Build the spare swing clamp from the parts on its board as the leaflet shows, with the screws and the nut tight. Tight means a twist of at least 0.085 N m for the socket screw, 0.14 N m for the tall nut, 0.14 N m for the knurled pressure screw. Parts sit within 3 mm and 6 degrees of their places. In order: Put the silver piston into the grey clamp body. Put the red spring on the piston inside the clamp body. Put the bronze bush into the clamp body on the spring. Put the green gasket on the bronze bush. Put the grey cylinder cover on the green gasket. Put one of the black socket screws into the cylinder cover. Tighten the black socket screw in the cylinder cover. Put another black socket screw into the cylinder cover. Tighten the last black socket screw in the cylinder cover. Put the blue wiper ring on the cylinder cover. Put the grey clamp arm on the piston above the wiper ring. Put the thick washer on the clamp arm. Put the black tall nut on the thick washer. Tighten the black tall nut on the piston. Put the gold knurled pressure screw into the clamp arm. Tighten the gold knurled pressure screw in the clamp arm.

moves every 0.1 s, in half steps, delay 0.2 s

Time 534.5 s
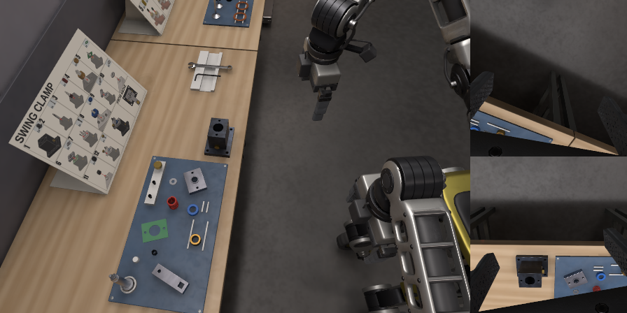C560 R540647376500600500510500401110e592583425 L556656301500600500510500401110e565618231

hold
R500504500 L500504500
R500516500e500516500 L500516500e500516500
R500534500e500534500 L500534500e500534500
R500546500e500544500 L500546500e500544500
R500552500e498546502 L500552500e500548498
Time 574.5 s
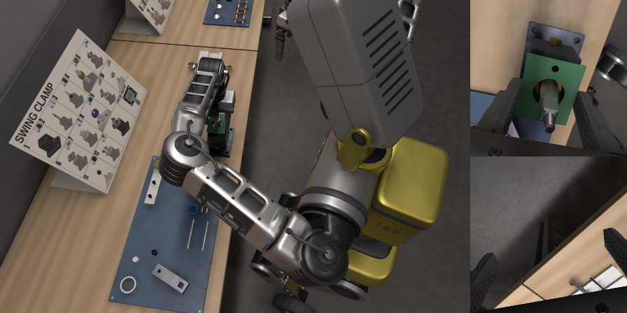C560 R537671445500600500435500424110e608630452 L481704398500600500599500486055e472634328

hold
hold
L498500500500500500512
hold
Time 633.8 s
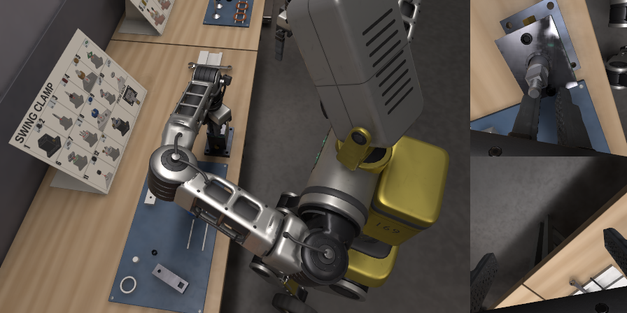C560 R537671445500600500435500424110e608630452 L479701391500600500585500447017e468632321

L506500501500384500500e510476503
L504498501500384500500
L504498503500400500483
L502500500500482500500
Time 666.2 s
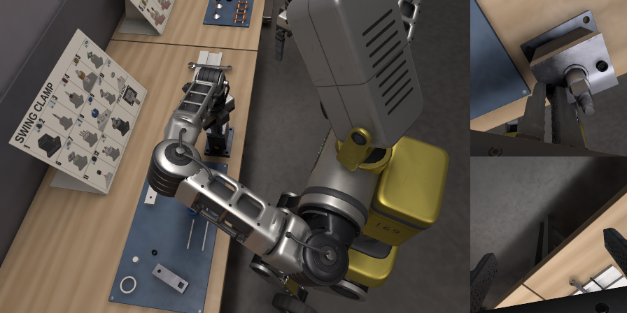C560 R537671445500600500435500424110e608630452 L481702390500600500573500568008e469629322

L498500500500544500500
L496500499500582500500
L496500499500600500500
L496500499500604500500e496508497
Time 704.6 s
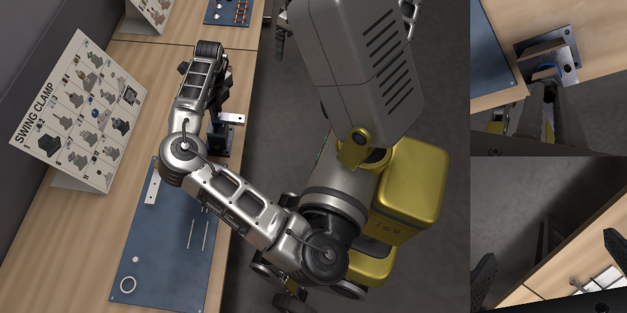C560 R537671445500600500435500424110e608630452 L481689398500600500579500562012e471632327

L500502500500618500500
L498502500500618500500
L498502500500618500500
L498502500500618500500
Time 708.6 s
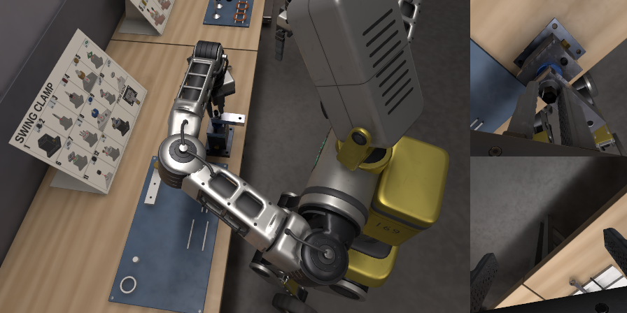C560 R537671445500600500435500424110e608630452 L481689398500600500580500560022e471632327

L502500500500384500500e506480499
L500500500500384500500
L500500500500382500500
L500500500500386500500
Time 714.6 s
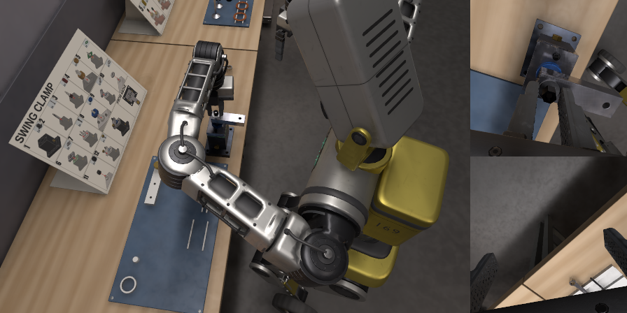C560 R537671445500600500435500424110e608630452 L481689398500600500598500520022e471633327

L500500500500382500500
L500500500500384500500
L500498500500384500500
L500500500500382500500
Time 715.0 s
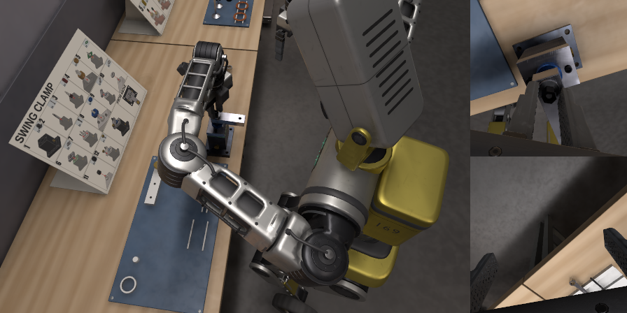C560 R537671445500600500435500424110e608630452 L481689398500600500546500589022e472631327

L502500500500382500500
L500500500500382500500
L500500500500394500500
L500500500500412500500
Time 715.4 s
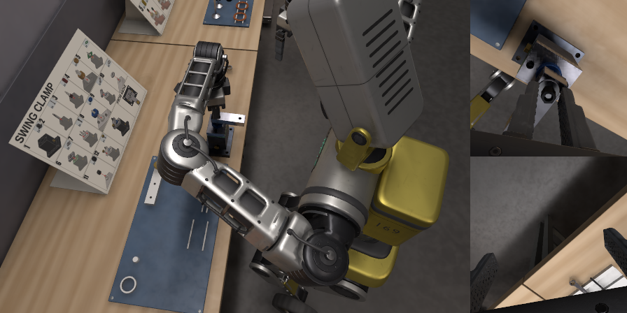C560 R537671445500600500435500424110e608630452 L481689398500600500459500591022e473628327

L502500500500438498500
L500500500500470500500
L500500500500490500478
hold
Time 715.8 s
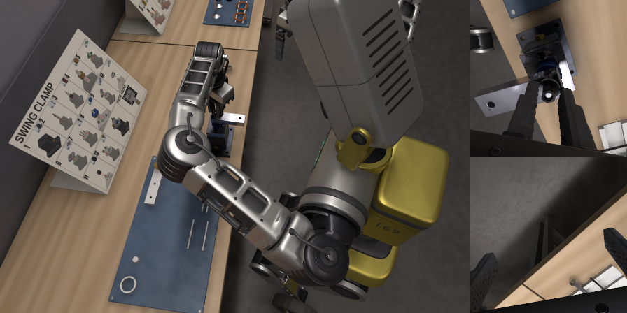C560 R537671445500600500435500424110e608630452 L481689398500600500421500562022e473626327

hold
L500500500
L500500500500526500500
L500500500500574500500
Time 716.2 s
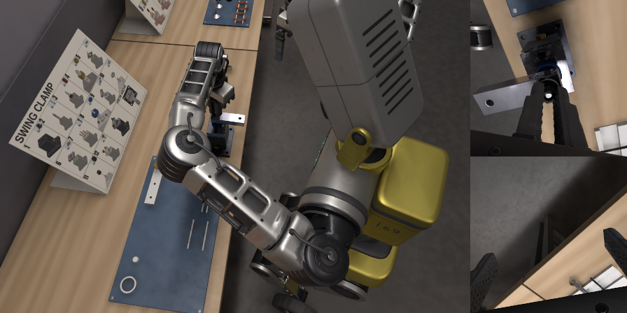C560 R537671445500600500435500424110e608630452 L481689398500600500421500561012e473626327

L500500500500606500500
L500500500500616500500
L500500500500618500500
L498500500500618500500
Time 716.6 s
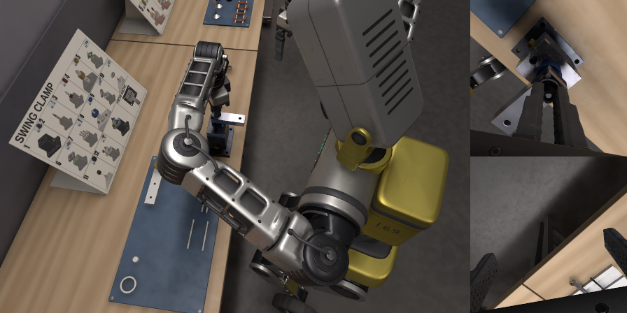C560 R537671445500600500435500424110e608630452 L481689398500600500479500598012e472629327

L498500500500618500500
L500500500500616502500
L500500500500616502500
L500500500500618500500
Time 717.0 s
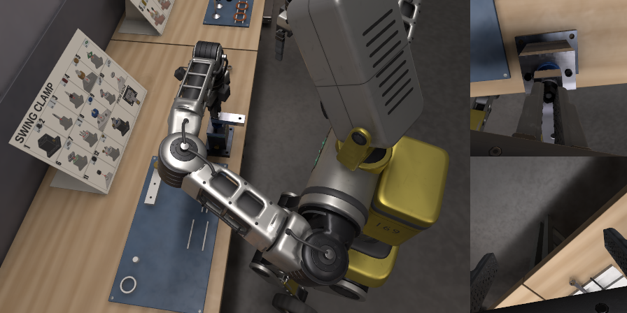C560 R537671445500600500435500424110e608630452 L481689398500600500564500577012e471632327

L498500500500618500500
L498500500500616500500
L500500500500616500500
L500500500500618500500
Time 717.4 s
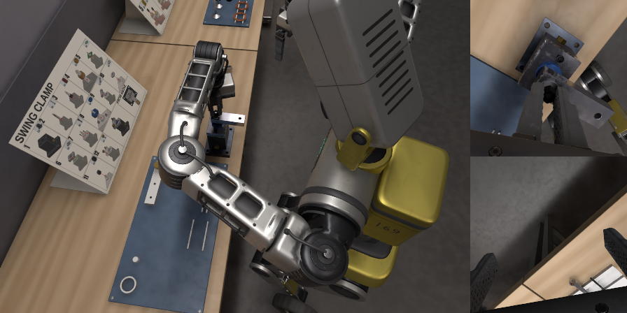C560 R537671445500600500435500424110e608630452 L481689398500600500600500499012e471635327

L500500500500618500500
L500500500500618500500
L500500500502618500500
L500500500502618500500
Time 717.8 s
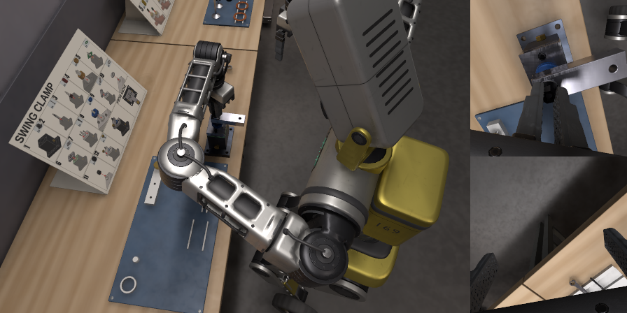C560 R537671445500600500435500424110e608630452 L481689398500600500561500421012e471637327

L500500500500616500500
L500500500500616500500
L500500500500618500500
L500500500500618500500
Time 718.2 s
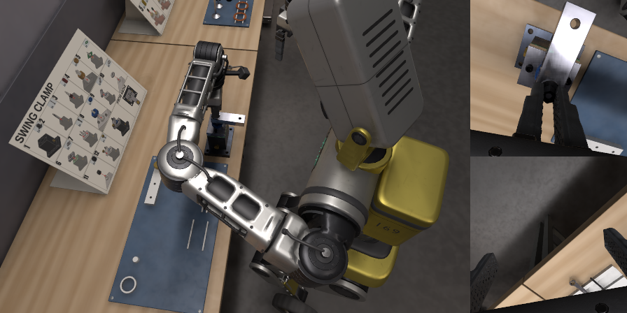C560 R537671445500600500435500424110e608630452 L481689398500600500477500403012e470639327

L500500500500608500500
L500500500500594500500
L500500500500564500500
L500500500500528500500
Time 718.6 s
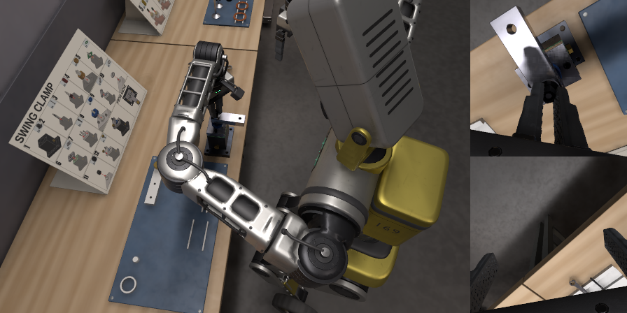C560 R537671445500600500435500424110e608630452 L481690398500600500413500450012e470640327

hold
hold
L500500500500500500510
hold
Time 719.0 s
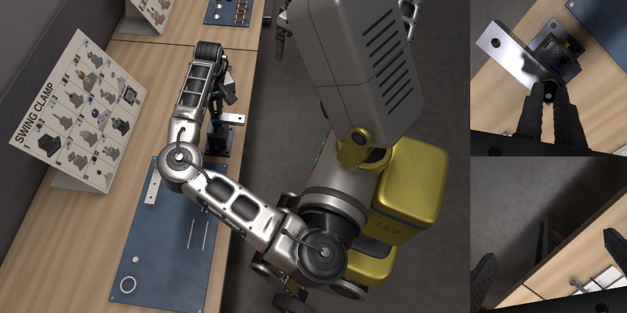C560 R537671445500600500435500424110e608630452 L481690398500600500408500462012e470640327

hold
hold
L500500500500492500500
L500500500500450500500
L500500500500406500500
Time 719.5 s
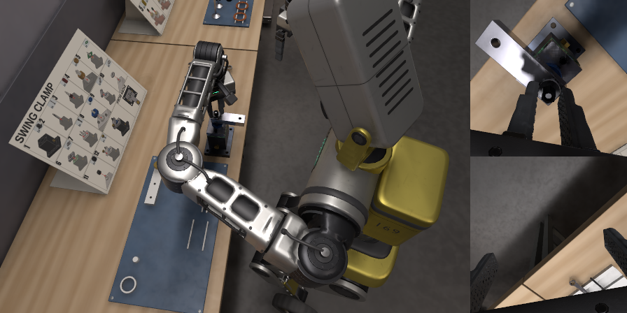C560 R537671445500600500435500424110e608630452 L481690398500600500408500461022e470640327

L500500500500388500500
L500500500500384500500
L498500500500382500500e501486496
L498500500500382500500
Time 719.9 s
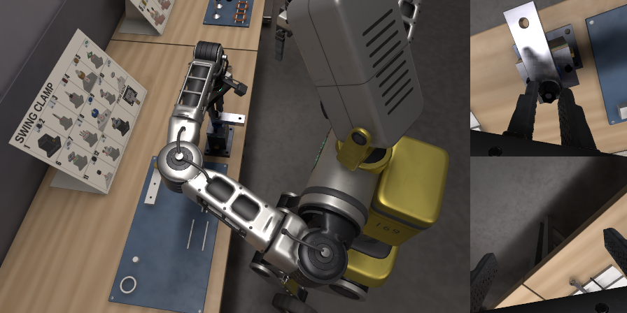C560 R537671445500600500435500424110e608630452 L481690398500600500454500411022e470639327

L500500502500382500500
L500500502500382500500
L500500500500382500500
L500500500500384500500
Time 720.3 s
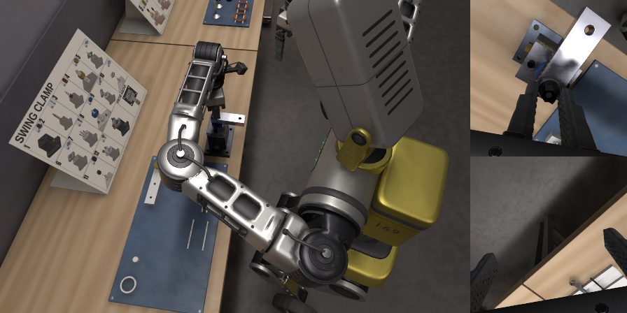C560 R537671445500600500435500424110e608630452 L481690398500600500541500409022e471636327

L500500500500384500500
L500500500500382500500
L500498498500382500500
L500500498500382500500
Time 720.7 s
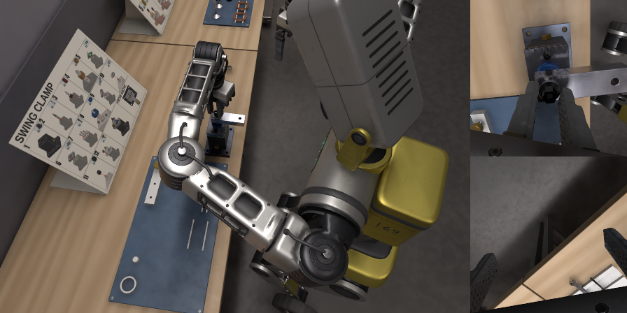C560 R537671445500600500435500424110e608630452 L481690398500600500597500475022e471635327

L500500500500382500500
L500500500500384500500
L500500500500384500500
L500500500500382500500
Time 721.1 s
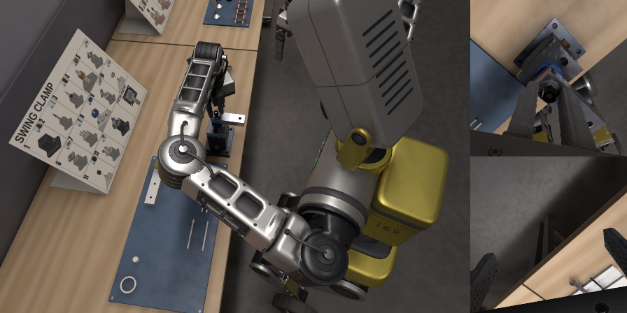C560 R537671445500600500435500424110e608630452 L481689398500600500580500561022e471633327

L500500500500382500500
L500500500500384500500
L502500500500384500500
L502500500500386500500
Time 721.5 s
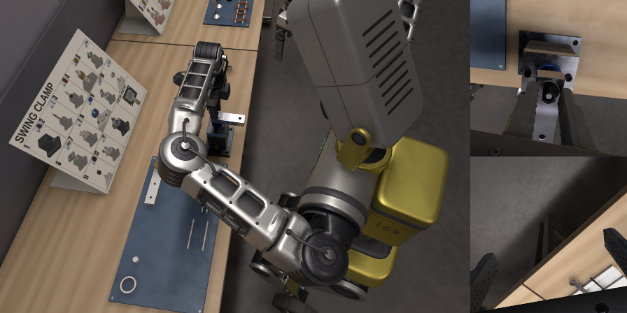C560 R537671445500600500435500424110e608630452 L481690398500600500502500600022e472630327

L500500500500402500500
L500500500500424500500
L500500500500454498500
L500498500500480500478
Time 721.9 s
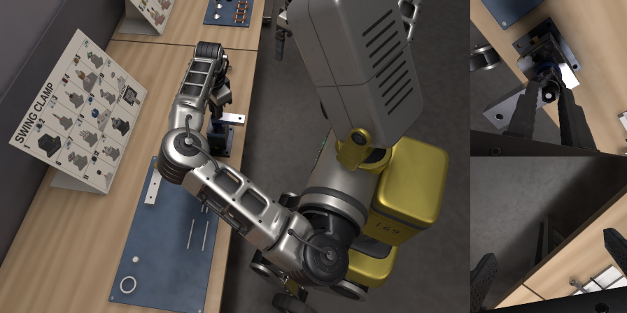C560 R537671445500600500435500424110e608630452 L481690398499600500431500572022e473627327

hold
L500500500500500500500
hold
L500500500500508500500
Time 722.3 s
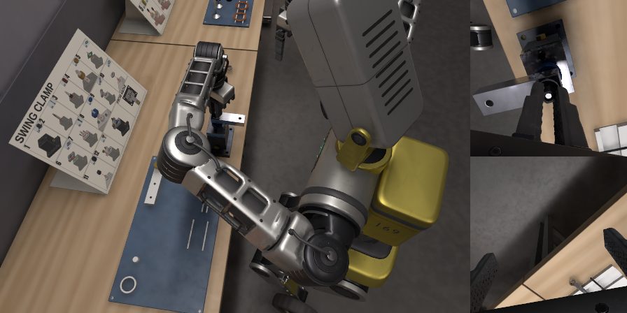C560 R537671445500600500435500424110e608630452 L481690398500600500421500561012e473627327

L500500500500550500500
L500500500500594500500
L500500500500614500500
L500500500500616500500
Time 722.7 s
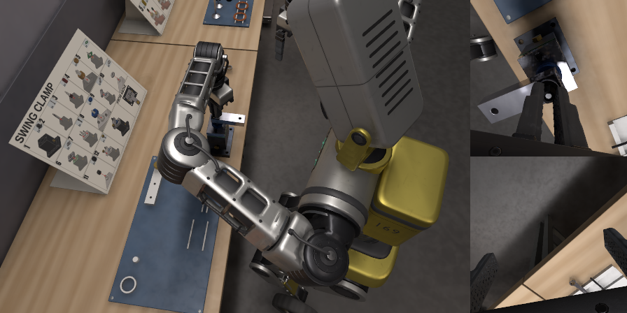C560 R537671445500600500435500424110e608630452 L481690398500600500448500586012e473629327

L500500500500616500500
L500500500500618500500
L500500500500618500500
L500500500500618500500
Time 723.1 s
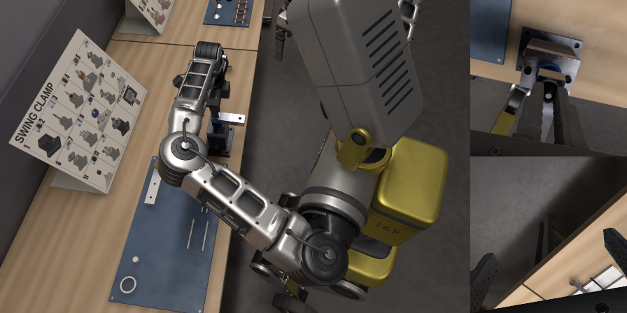C560 R537671445500600500435500424110e608630452 L481690398500600500535500594012e472632327

L498500500500618500500
L498500500500616500500
L500500500502616500500
L500500500502618500500
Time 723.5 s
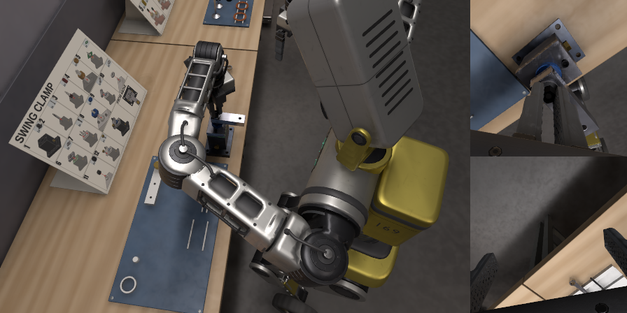C560 R537671445500600500435500424110e608630452 L481690398500600500595500532012e471635327

L500500500500618500500
L500500500500618500500
L500500500500618500500
L500500500500616500500
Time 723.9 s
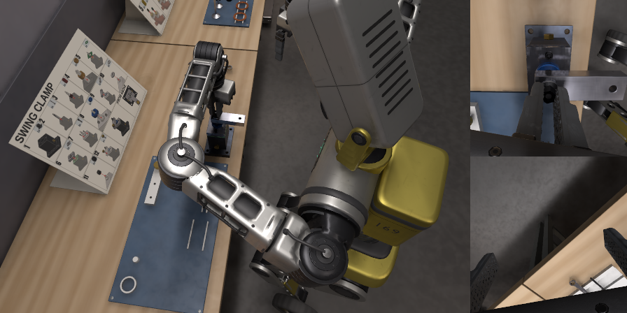C560 R537671445500600500435500424110e608630452 L481690398500600500584500445012e471637327

L500500500500616500500
L500500500500618500500
L500500500500618500500
L500500500502618500500
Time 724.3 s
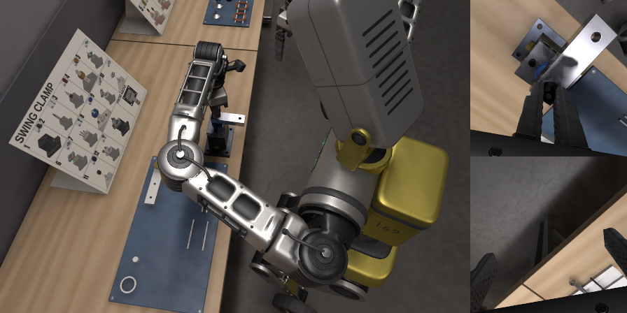C560 R537671445500600500435500424110e608630452 L481690398500600500510500400012e470638327

L500500500502618500500
L500500500500614500500
L500500500500600500500
L500500500500582500500
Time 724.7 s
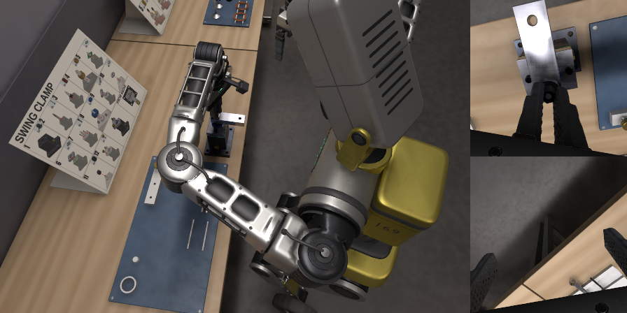C560 R537671445500600500435500424110e608630452 L481690398500600500429500430012e470640327

L500500500500548500500
hold
hold
hold
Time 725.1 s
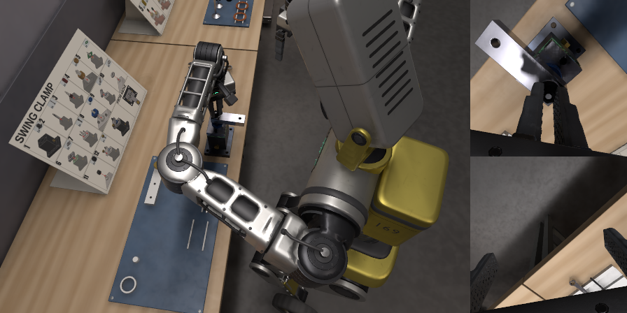C560 R537671445500600500435500424110e608630452 L481690398500600500407500462012e470640327

L500500500500500500510
hold
hold
hold
L500500500500472500500
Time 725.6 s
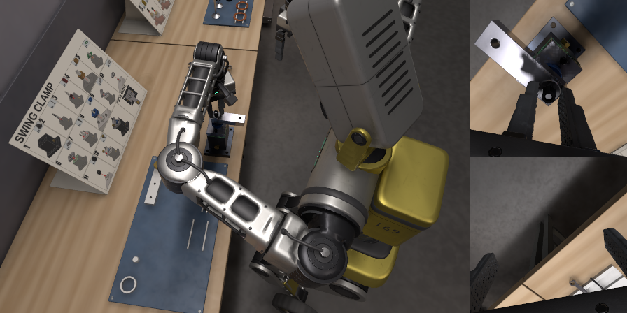C560 R537671445500600500435500424110e608630452 L481690398500600500407500462022e470640327

L500500500500426500500
L500500500500394500500e502488502
L500500500500384500500
L500500502500382500500
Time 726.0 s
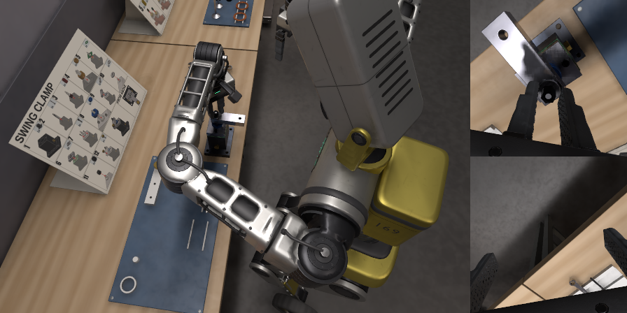C560 R537671445500600500435500424110e608630452 L481690398500600500428500431022e470639327

L500500502500382500500
L500500500500382500500
L500500500500384500500
L498500500500384500500
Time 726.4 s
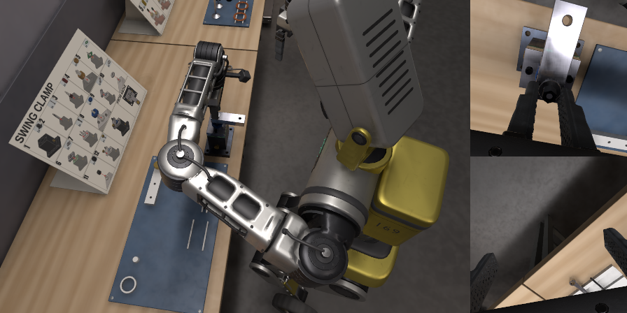C560 R537671445500600500435500424110e608630452 L481690399500600500509500400022e471637327

L498500500502382500500
L500500500502382500500
L500500500500382500500
L500500500500382500500
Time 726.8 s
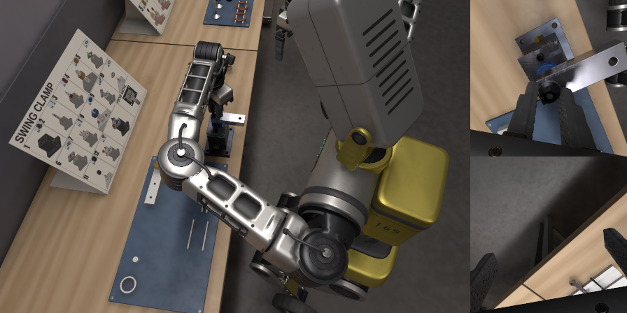C560 R537671445500600500435500424110e608630452 L481690398500600500583500445022e471636327

L500500500500384500500
L500498498500384498500
L500500500500382500500
L500500500500382500500e504482499
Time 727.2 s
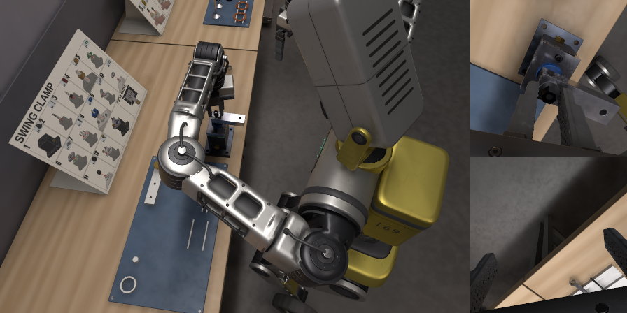C560 R537671445500600500435500424110e608630452 L481690398500600500595500530022e471634327

L502500500500382500500
L500500498500382500500
L500500500500384500500
L500500500500384500500
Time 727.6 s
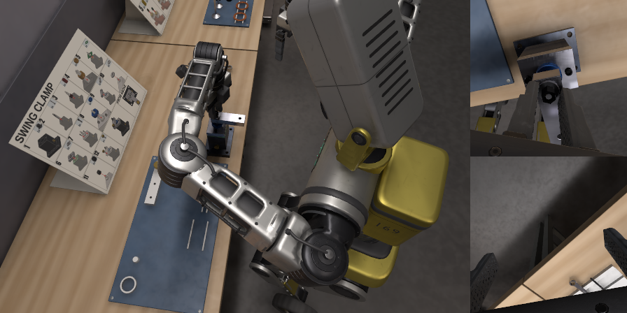C560 R537671445500600500435500424110e608630452 L481690398500600500535500594022e472631327

L500500500500382500500
L500500500500392500500
L500498500500412500500
L500500500500440498500
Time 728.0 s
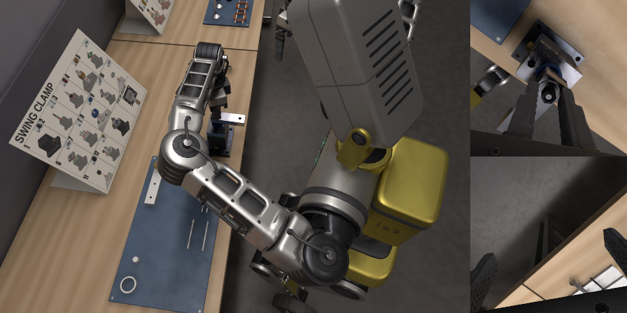C560 R537671445500600500435500424110e608630452 L481690398500600500450500586022e473628327

L500500500500470500500
L500500500500488500478
hold
hold
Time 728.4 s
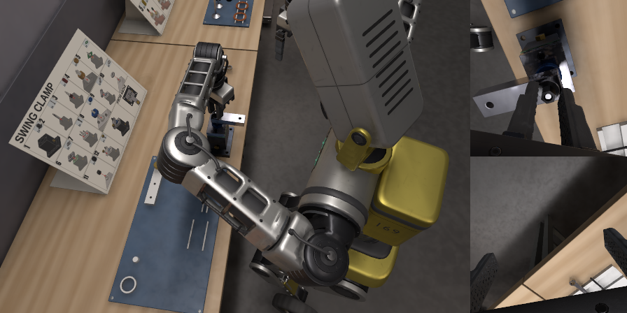C560 R537671445500600500435500424110e608630452 L481690398500600500421500561021e473627327

hold
L500500500500528500500
L500500500500576500500
L500500500500606500500
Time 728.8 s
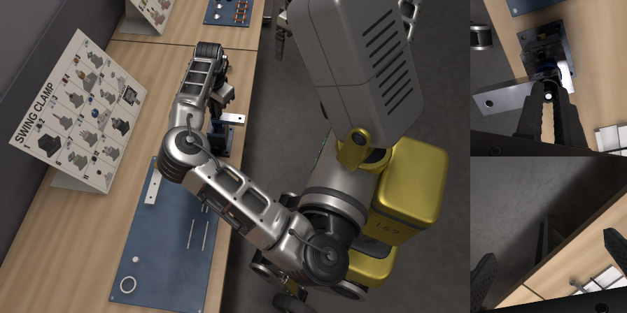C560 R537671445500600500435500424110e608630452 L481690398500600500426500567012e473627327

L500500500500616500500
L500500500500618500500
L500500500500618500500
L500500500500616500500
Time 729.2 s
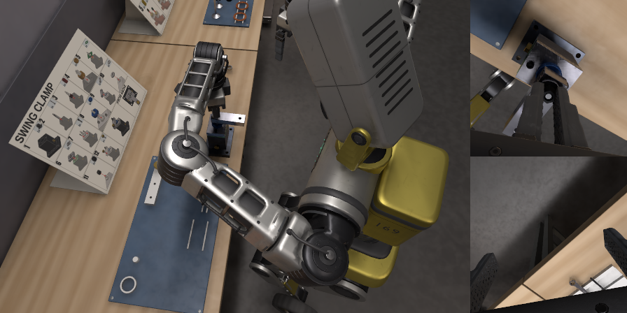C560 R537671445500600500435500424110e608630452 L481690398500600500502500600012e472631327

L500500500500616500500
L500500500500618500500
L498500500500618500500
L498500500500618500500
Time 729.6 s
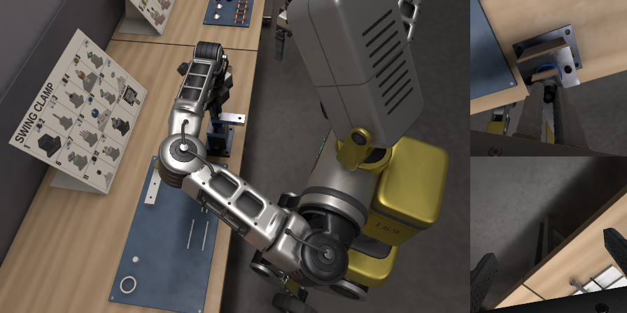C560 R537671445500600500435500424110e608630452 L481690398500600500579500561012e471633327

L500500500500618500500
L500500500500616500500
L500500500500616500500
L500500500500618500500
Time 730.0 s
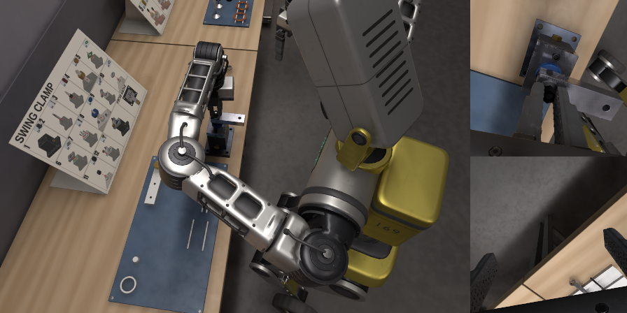C560 R537671445500600500435500424110e608630452 L481690398500600500597500477012e471636327

L500500500500618500500
L500500500500618500500
L500500500500618500500
L500500500500618500500
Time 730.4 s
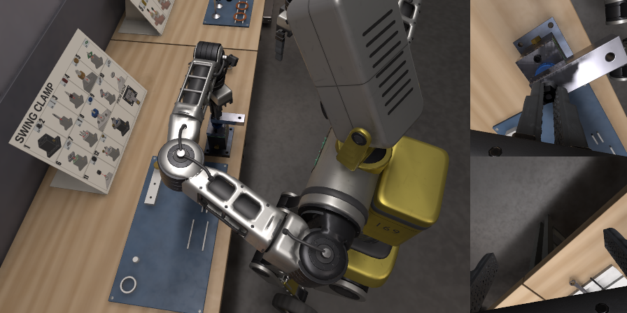C560 R537671445500600500435500424110e608630452 L481690398500600500542500409012e470638327

L500500500500618500500
L500500500500618500500
L500500500500618500500
L500500500500610500500
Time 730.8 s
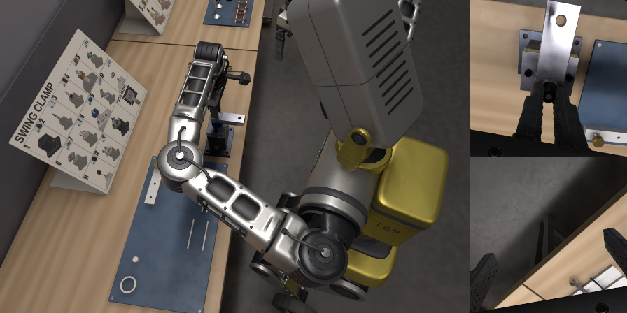C560 R537671445500600500435500424110e608630452 L481690398500600500456500410012e470639327

L500500500500594500500
L500500500500566500500
L500500500500532500500
hold
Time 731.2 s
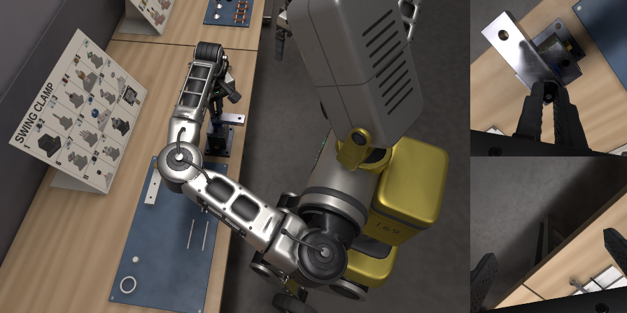C560 R537671445500600500435500424110e608630452 L481690398500600500410500457013e470640327

L500500500500504500500
hold
hold
L500500500500502500510
hold
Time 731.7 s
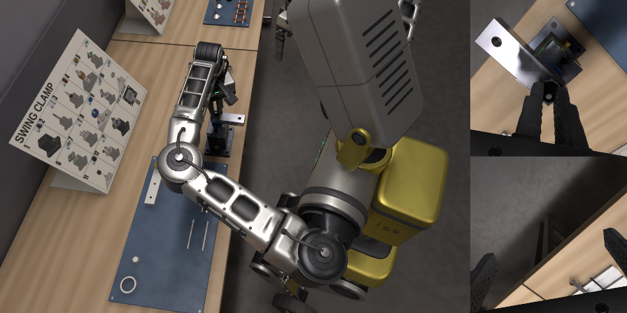C560 R537671445500600500435500424110e608630452 L481690398500600500408500461013e470640327

hold
hold
L500490500
L500472500
L500468500
